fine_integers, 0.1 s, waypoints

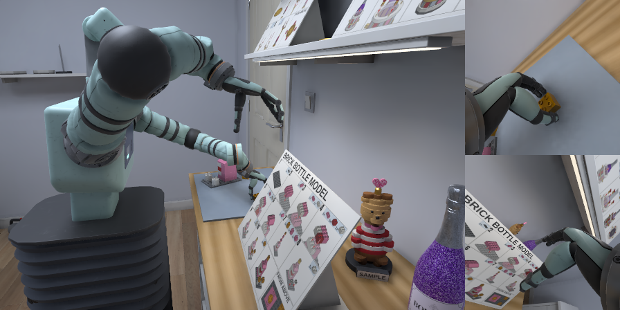R 413 -266 383, 16 -27 -95, 93 -27 23, 81, tips 13 -10 103, 18 89 104, 3 89 105. L 530 107 28, 0 0 -100, -96 -29 0, 46, tips 13 -10 105, 18 -68 106, 3 -69 105. Base. Camera 228 -883 504, 19 94 -29, 98 -20 -2
41300,-26555,38302,22770,16665,-461,8060,1266,-1027,10333,1782,8898,10428,342,8947,10526,53047,10657,2843,25179,-18752,34,4581,1258,-1013,10489,1762,-6835,10553,336,-6874,10546,0,0,0

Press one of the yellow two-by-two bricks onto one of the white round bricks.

41295,-26534,38308,22767,16711,-501,8060,1259,-1023,10334,1784,8896,10429,338,8944,10527,52974,10716,2532,25175,-18753,42,4489,1281,-997,10503,1803,-6756,10562,334,-6893,10549,21,27,8
